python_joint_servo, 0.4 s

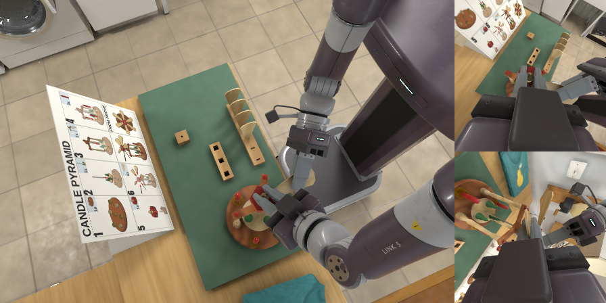R joints -37 33 45 97 -17 -58 -111, 428 152 265, 54 70 -46, -5 58 82, 7. L joints 18 40 23 91 -109 -55 33, 509 155 298, 26 -73 -64, -94 -33 0, 16. Torso joints 901. Camera 610 260 932, -10 -33 -94, -92 39 -4
right.servo_j([-0.639, 0.580, 0.783, 1.696, -0.289, -1.012, -1.946])
right.gripper.move(0.007)
left.servo_j([0.314, 0.697, 0.396, 1.588, -1.904, -0.952, 0.574])
left.gripper.move(0.016)
torso.move(0.901)

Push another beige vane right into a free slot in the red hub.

right.servo_j([-0.643, 0.580, 0.782, 1.694, -0.277, -1.008, -1.946])
right.gripper.move(0.021)
left.servo_j([0.317, 0.697, 0.396, 1.589, -1.906, -0.954, 0.573])
left.gripper.move(0.034)
